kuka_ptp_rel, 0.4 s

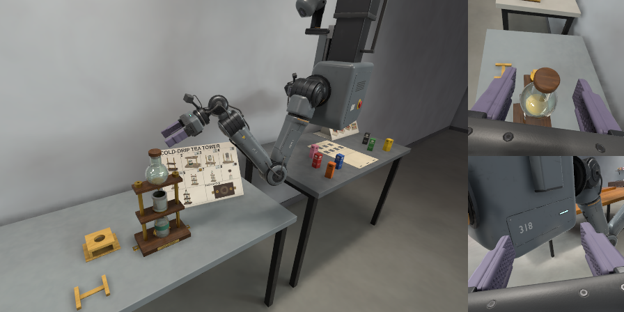R joints 53 71 -58 130 -30 78 -120, 228 -135 530, -71 70 10, 70 71 4, 81. L joints 3 17 60 129 -21 -85 -151, 315 707 448, 40 77 -49, 90 -44 4, 71. Torso joints 453. Base. Camera -353 1162 757, 57 -70 -42, -76 -65 5

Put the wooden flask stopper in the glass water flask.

R: PTP_REL {A1 0.22, A2 -0.31, A3 -0.04, A4 -0.28, A5 -0.19, A6 -0.02, A7 -0.07}
L: PTP_REL {A1 -20.84, A2 -8.83, A3 8.00, A4 2.48, A5 3.82, A6 40.01, A7 6.50}
L: GRIP(94.0)
